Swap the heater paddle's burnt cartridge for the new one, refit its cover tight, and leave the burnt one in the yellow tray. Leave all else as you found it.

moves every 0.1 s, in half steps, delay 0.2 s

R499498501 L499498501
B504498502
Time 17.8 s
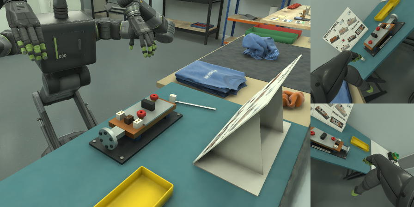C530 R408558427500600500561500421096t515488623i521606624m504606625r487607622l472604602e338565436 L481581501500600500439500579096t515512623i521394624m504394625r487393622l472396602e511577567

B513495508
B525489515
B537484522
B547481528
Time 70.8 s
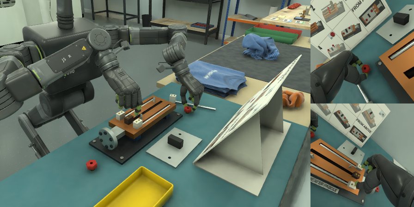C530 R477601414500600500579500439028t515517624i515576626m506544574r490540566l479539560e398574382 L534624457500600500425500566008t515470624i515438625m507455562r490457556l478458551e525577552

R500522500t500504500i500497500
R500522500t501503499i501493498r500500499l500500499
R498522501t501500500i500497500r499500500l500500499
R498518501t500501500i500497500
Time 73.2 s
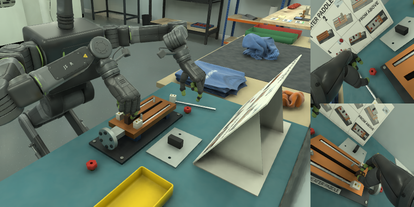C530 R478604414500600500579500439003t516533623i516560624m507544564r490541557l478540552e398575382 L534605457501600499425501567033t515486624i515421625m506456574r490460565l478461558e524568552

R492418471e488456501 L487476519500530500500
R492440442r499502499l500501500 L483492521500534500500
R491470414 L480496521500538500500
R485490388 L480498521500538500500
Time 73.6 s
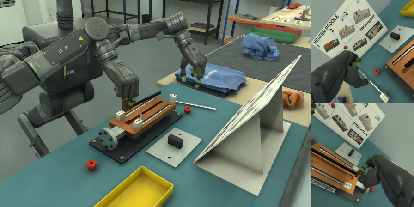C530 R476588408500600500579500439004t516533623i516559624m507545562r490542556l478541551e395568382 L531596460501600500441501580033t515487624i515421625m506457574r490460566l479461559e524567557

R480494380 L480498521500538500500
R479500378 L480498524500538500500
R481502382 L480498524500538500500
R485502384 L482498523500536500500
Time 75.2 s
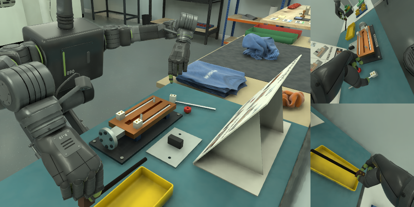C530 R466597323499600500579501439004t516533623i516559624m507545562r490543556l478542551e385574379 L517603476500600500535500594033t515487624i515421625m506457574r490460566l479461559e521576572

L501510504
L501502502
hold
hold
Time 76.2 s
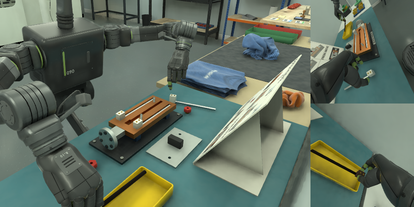C530 R466601323500600500579500439004t516533623i516559624m507545562r490543556l478542551e384576378 L517607476500600500535500594033t515487624i515421625m506457574r490460566l479461559e520577573

L498498501
hold
R500500503 L500502500t500497500i499502500
R497520502 L504522502t500495500i499505500
R497544502 L508542501i500505500
R498556501 L507548503t500496500i500505500
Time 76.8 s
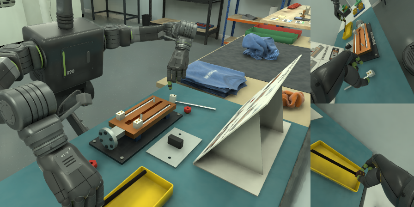C530 R466602323500600500579500439004t516533623i516559624m507545562r490543556l478542551e384577378 L518609476500600500535500594030t515484624i515422625m506457574r490460566l479461559e520578573

R501552502 L506540501t500501500i501500500
R498544501 L501534502t501491499i501509499m500500499r500500499l500500499
R497538502 L500530503t500499500i500501500m500500501r500500499l500501500
R498534501 L497518502t501493499i501506499m499500500
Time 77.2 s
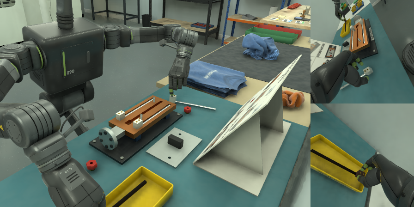C530 R466614323500600500579500439004t516533623i516559624m507545562r490543556l478542551e382583378 L519618476500600500535500594025t515481624i515427625m507457574r490460566l479461559e520581574

R500530500 L497506502t500502501i500497501m500500501r500500501l500500501
R498518501
Li499497501
hold
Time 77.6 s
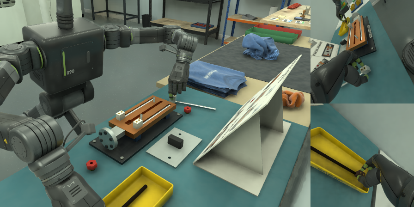C530 R466620323500600500579500439004t516533623i516559624m507545562r490543556l478542551e381586378 L519621476500600500535500594021t515478624i516428625m506457574r490460566l479461560e520582574

hold
R500502503t501518494i503482493 L500498500t500494500i500506500
Rt501500500i500499500
Rt500499500i500501500 L500500500t500494500i500506500
Rt500499500i500501500 Lt500495500i500506500
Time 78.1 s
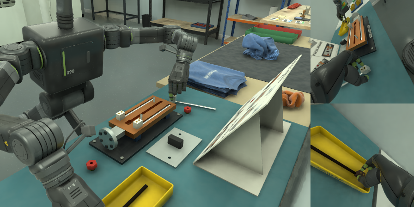C530 R466620323500600500579500439006t515532624i516561625m507545562r490543556l478542551e381586378 L519621476500600500535500594015t515475625i515432626m507457574r490460567l478461560e520582574

Rt500499500i500502500 Lt500495500i500506500
R498494501t500498500i500502500 Lt499495500i500506500
R498474501t500491500i500509500m500499504r500498504l501498502 Lt500495500i501507500
R501448504r500499504l500499503e506472498 Lt500495500i501507500
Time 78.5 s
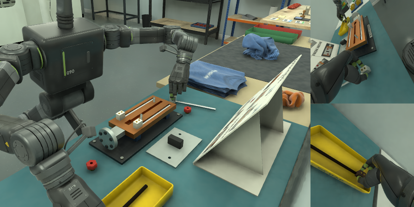C530 R466621323500600500579501439009t515530624i516563625m507545562r490543556l478542551e381586378 L519621476500600500535500594008t515470625i515438626m507457574r490460567l478461560e520582574

R507430517t500494500i500506500m499498508r500498507l501498505 Lt501493498i502509497r500500499l500500499
R512428531m499499507r500500504l500499503 Lt502478492i504523490m500500497r500500497l500500497
R526442558m499500506r500500504l501498504 Lt504465483i507534481l501500497
R536460580t500500501m500500504r500500502 L498494501t505462480i507536479m500500497r500500497
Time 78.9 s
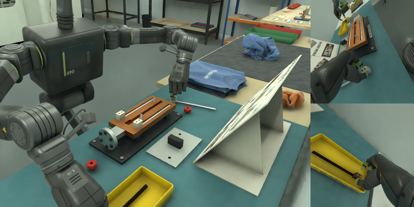C530 R468609326500600500579500439019t515523624i516571625m506543570r490541562l478540556e382580378 L519621476500600500535500594005t515469625i516441626m507457574r490460565l478461559e520582574

R543472590r500500502l501499503 L498478501t505461481i507537479m500500497r500500497l501499497
R547476589m500500502r500500502 L498458501t505462481m500500497
R546476587r500500502e531486505 L500436500m500500497r500500497e503476491
R546476587r500499501e535482508 L499418498m500500497r500500497l500500498e505468487
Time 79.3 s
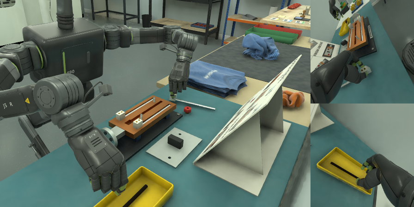C530 R478602346500600500579500439019t515522625i516571625m506543574r490541565l479538559e385579378 L519616476500600500535500594003t515467624i516441626m507456569r490460561l479460555e520581574

R541476583r500499501 L496400498
R538482579 L493394497m500500497r500499497l500500498
R528484558 L490402490500496500500
R519486538 L485418481500490500500m500500497r500499498l500499498
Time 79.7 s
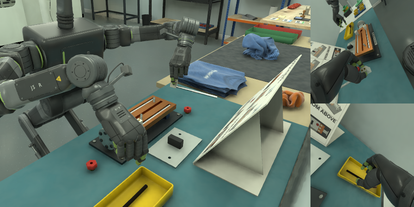C530 R486598361500600500579500439019t515522625i516571625m506543574r490540566l479538559e392576380 L519598476500600500535500594003t515467624i516441626m507456567r490460559l479460553e521575570

R507492517 L476446466500480500500
R501496504 L467468452500472500500e506472467
R497498500 L459488445500468500500t506462481m500499498r500499499l500499499e505474462
L456494443499464498500e505474458
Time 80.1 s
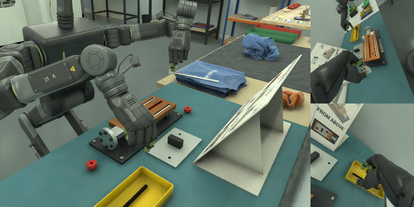C530 R489596366500600500579500439019t515522625i516571625m506543574r490540566l479538559e395575381 L515586469500600500522500598003t515467624i516441626m507456564r490459557l478459551e522569563

L457498445499464498500e504476453
L457496445500464500500r499498499e502470447
L459494441500464500500
L458494439499464498500
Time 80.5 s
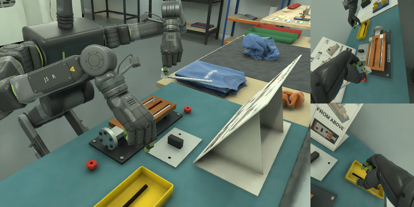C530 R489596366500600500579500439019t515522625i516571625m506543574r490540566l479538559e395575381 L506586457500600500496500600004t515467624i516441626m507455562r490458556l478458551e523563553

L458496439499464498500
L458498439499462498500
L458500439500462500500
L456498440500464500500
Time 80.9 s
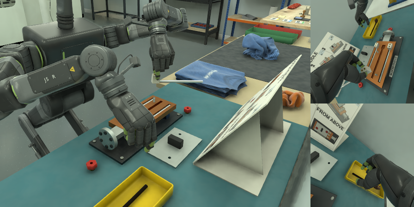C530 R489596366500600500579500439019t515522625i516571625m506543574r490540566l479538559e395575381 L497585442500600500467500594004t515467624i516441626m507455562r490457555l478458551e522556538

L457498442500464500500e471464420
L459498445499464498500e465464422
L459498445499464498500e460472418
L457500445499464498500e453476416
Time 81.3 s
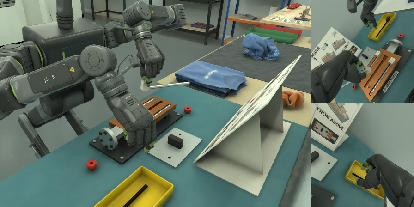C530 R489596366500600500579500439019t515522625i516571625m506543574r490540566l479538559e395575381 L488586430501600500444500583004t515467624i516441626m507455562r490457555l478458551e516548520

L456500443500464500500e444476412
L458500444500464500500
L469520459500472500500
L480540475499482498500
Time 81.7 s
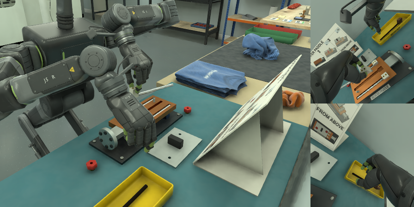C530 R489596365500600500579500439019t515522625i516571625m506543574r490540566l479538559e395575381 L480586419500600500426500567004t515467624i516441626m507455562r490457555l478458551e505544503

L492546489
L498540497
L500524503
L498510504
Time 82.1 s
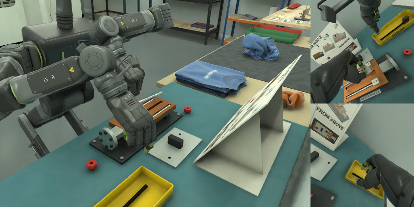C530 R489597366500600500579500439019t515522625i516571625m506543574r490540566l479538559e395575381 L478595415501600500421500561004t515467624i516441626m507455562r490457555l478458551e502547496

hold
hold
hold
hold
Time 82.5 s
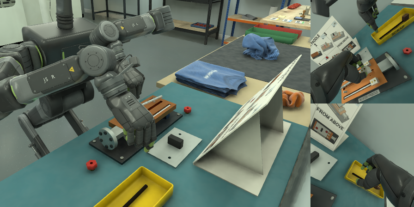C530 R488596366500600500579500439019t515522625i516571625m506543574r490540566l479538559e395575381 L477597415501600500421501561004t515467624i516441626m507455562r490457555l478458551e502548496

L502496503
L503496505
hold
hold
hold
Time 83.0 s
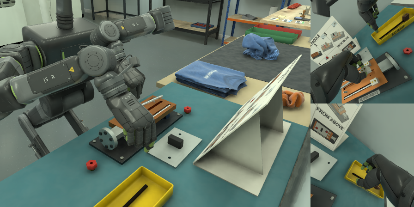C530 R489596366500600500579500439019t515522625i516571625m506543574r490540566l479538559e395575381 L478597415501600500421501561004t515467624i516441626m507455562r490457555l478458551e503548497

L500510503500496500500
L502522503500494500500
L503530500
L501530502e502510496
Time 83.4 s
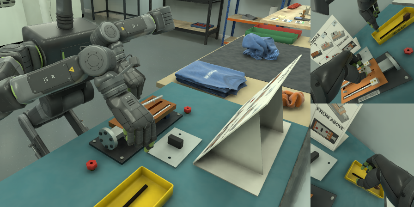C530 R488596366500600500579500439019t515522625i516571625m506543574r490540566l479538559e395575381 L478600415501600500419500559004t515467624i516441626m507455562r490457555l478458551e503549496

L500526503
L501520504
L500514503
L500512503
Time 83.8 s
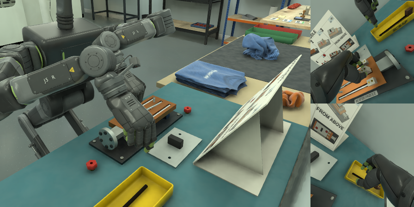C530 R489596366500600500579500439019t515522625i516571625m506543574r490540566l479538559e395575381 L478606415501600500419501559004t515467624i516441626m507455562r490457555l478458551e503551495

L500514503
L500512503t507462481
L500506503
hold
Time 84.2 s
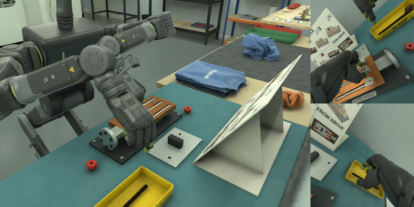C530 R488596365500600500579500439019t515522625i516571625m506543574r490540566l479538559e395575381 L478609415501600500419500559004t516467624i516441626m507455562r490457555l478458551e504553495

hold
L498498504
L496500501
L496500501
L494502502
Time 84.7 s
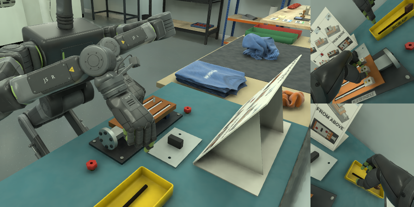C530 R488596366500600500579500439019t515522625i516571625m506543574r490540566l479538559e395575381 L478609415501600500419501559004t516467624i516441626m507455562r490457555l478458551e503553494

L495504503
hold
hold
Rt500494500i500506501 L497502502t503480493i503520492
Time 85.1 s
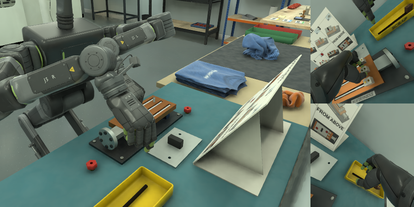C530 R489596366500600500579500439019t515522625i516571625m506543574r490540566l479538559e395575381 L478609415501600500419501559004t515467624i516441626m507455562r490457555l478458551e503553494

Rt500489500i500512501 Lt500501500i500501500
Rt500486500i500514500 Li500499500
L497502502t500502500i500499500
L497500502i500499500
Ri499501500 L497492502t500503500i500499500
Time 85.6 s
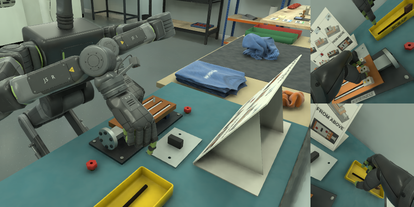C530 R488597365500600500579500439039t515510625i516584625m506543574r490540566l479538559e395575381 L477609414501600500419501559007t515469624i515438626m507455562r490457555l478458551e503554494

L497468502t501506500i500495499m500501504r500502504l500501503
L502442503
L520434515t500503500m500501508r500502507l501502506
L545444530500502500500t500499500i500499500m500500504r500500504l501501503e521478541
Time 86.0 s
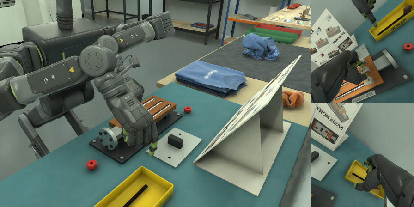C530 R488596366500600500579500439042t515508625i515586625m506543574r490540566l479538559e395575381 L478602415501600500419500559014t516474624i515434625m507456566r490459559l478459553e503551495

L577468544i500501500r500500504e540488565
R505498507 L598488553498504501500m499500502l500500502e552502581
R515502521 L606500558r500500502
R526508541 L606502558500504500500r500500502
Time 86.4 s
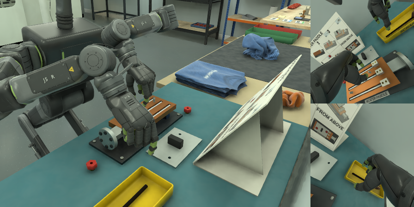C530 R489596366500600500579500439042t515508625i515585625m506543574r490540566l479538559e395575381 L494596424500600500421501561013t516473624i515434625m506457570r490459564l478460557e510548507

R538514559 L601502557m500500502l500500502
R548518569e546502517 L597498555500504500500m500500502r500501501
R555520576e555500523 L601496554m500500502r500501501l501500501e524516576
R559522581e561504528 L605494553500502500500m500500502l501501501
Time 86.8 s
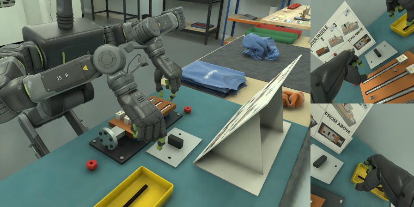C530 R498600378500600500579500439042t515508625i515585625m506543574r490540566l479538559e402576383 L516597435500600500422500563013t516473624i515434625m506457572r490459565l478460559e519553525

R558524584e562506533 L606492558500504500500
R553526580 L602494558
R549522571 L597494555499502498500
R543522558 L586498547500502497500
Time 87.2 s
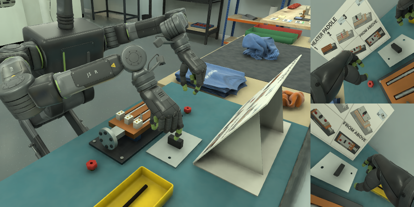C530 R510606395500600500579500439042t515508625i515585625m506543574r490540566l479538559e414576390 L538596447500600500424500565012t516473624i515434625m506457574r490460566l479461560e522557540

R527520535 L568498535
R510522515 L547498526500502500500
R500516500 L521498512
hold
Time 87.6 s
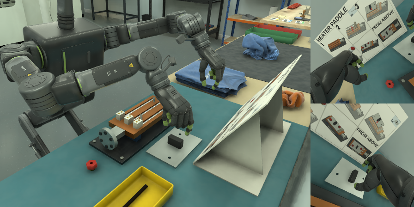C530 R516610402499600500579501439042t515508625i515585625m506543574r490540566l479538559e421579394 L551596453500600500425500566012t516473624i515434625m506457574r490460566l479461560e523560547

R497498500 L497496500
hold
hold
hold
hold
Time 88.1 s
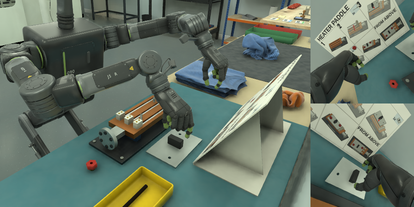C530 R516611402500600500579500439042t515508625i515585625m506543574r490540566l479538559e421579394 L552596454500600500425500566012t516473624i515434625m506457574r490460566l479461560e523561548

R496498498 L495498496
L492496496
R496498498
hold
L497498500
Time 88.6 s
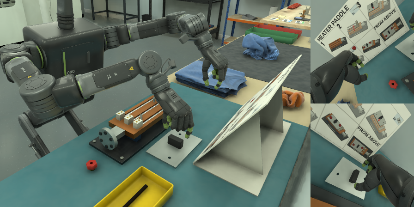C530 R516611401500600500579500439042t515508625i515585625m506543574r490540566l479538559e421580394 L552596453500600500425500566012t516473624i515434625m506457574r490460566l479461560e523561548

R496500501
R497512502
R495526503
R496532505500498500500
R497530502
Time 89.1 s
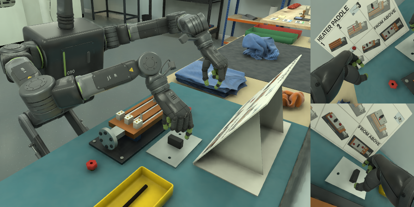C530 R516614402500600500579500439042t515508625i515585625m506543574r490540566l479538559e421581394 L552596453500600500425500566012t516473624i515434625m506457574r490460566l479461560e523561547

R497526502
R495526503e497508500
R497516502
hold
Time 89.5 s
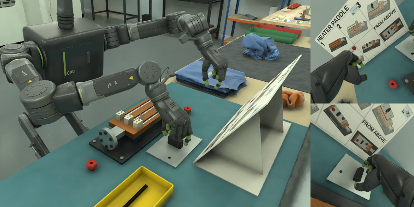C530 R515621402499600500580500440042t515508625i515585625m506543574r490540566l479538559e420584394 L552596453500600500425500566012t516473624i515434625m506457574r490460566l479461560e523561547

hold
hold
R496500498i501499500
Rt500506500i501493500
Rt500511500i500488500
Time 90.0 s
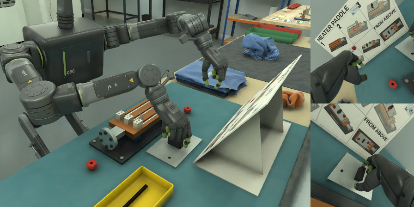C530 R515621402500600500580500440042t515508625i515585625m506543574r490540566l479538559e420584394 L552596453500600500425500566012t516473624i515434625m506457574r490460566l479461560e523561547

Ri500488500
Rt500509500i500495500
R497498500t500500499
Rt501507498i501490498m500500498r500500498l500501499
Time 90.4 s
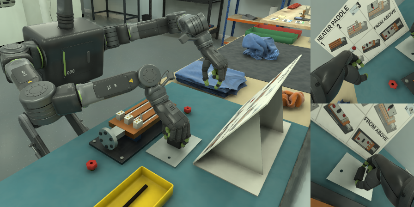C530 R515622402500600500580500440030t515515625i515578626m506543574r490540566l479538559e420584394 L552596453500600500425500566012t516473624i515434625m506457574r490460566l479461560e523561547

Rt501514497i502483496m500500497r500500497l501500497
Rt501517497i502481496m500500497
Rt501519497i502481496m500500497r500500497l501501497
Rm500500497r500500497l501500497
R497494500t501519497m500500497
R498478501m500500497r500500497l500500498
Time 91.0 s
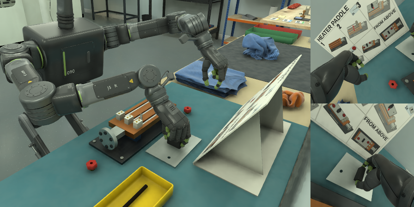C530 R515622402500600500580500440028t515516624i515575625m506543570r490540562l479539555e420584394 L552596453500600500425500566012t516473624i515434625m506457574r490460566l479461560e523560548

R500458500
R498434501m500500497r500501497l500501498
R497418502
R496404505m500500497r500501498
